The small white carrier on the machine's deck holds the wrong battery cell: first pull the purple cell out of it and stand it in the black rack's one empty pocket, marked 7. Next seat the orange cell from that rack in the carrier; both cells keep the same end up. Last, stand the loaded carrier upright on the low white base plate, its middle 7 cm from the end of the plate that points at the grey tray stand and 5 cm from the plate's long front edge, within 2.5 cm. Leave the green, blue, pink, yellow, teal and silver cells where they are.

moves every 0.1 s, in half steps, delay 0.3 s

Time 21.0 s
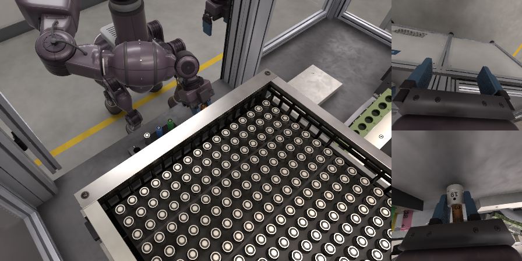C556 R510680386533586461577500564031e409628398 L523663478500600500576500565094e575635545

R503454501
R522438505
R543442513
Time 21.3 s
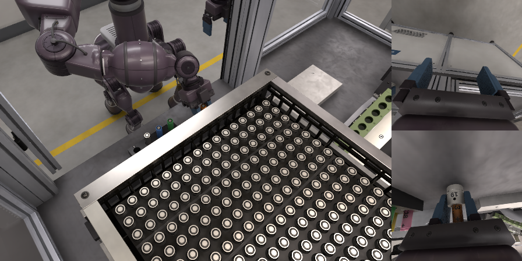C556 R510679386532586461577500564031e408628398 L523663478500600500576500565094e575635544

R571462509
R589486500
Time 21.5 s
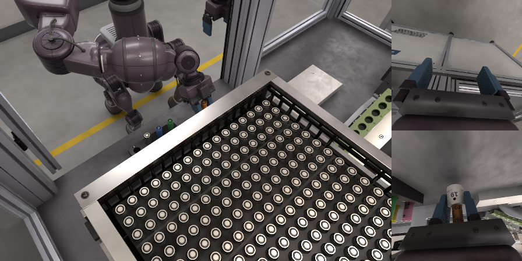C556 R510674386533586461577500564031e409626397 L523663478500600500576500565094e575635544

R597500490
R600504484499500498500
